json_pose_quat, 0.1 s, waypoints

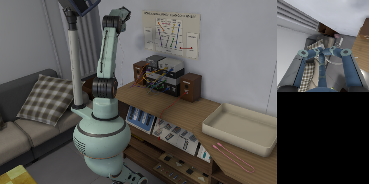R 526 493 519, 29 73 -61, -22 -57 -79, 3, tips 0 -9 146, 8 5 137, -10 2 137. Base. Camera -712 -991 923, 61 65 -45, 70 -71 -7
{"arm": {"position": [0.526, 0.493, 0.519], "rotation": [0.431, -0.883, 0.167, -0.083], "gripper": 0.003, "thumb": [0.000, -0.009, 0.146], "index": [0.008, 0.005, 0.137], "middle": [-0.010, 0.002, 0.137]}, "base": [0.000, 0.000, 0.000]}

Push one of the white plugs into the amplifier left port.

{"arm": {"position": [0.526, 0.494, 0.520], "gripper": 0.001, "thumb": [0.000, -0.002, 0.143], "index": [-0.002, 0.000, 0.130], "middle": [0.001, -0.001, 0.129]}}
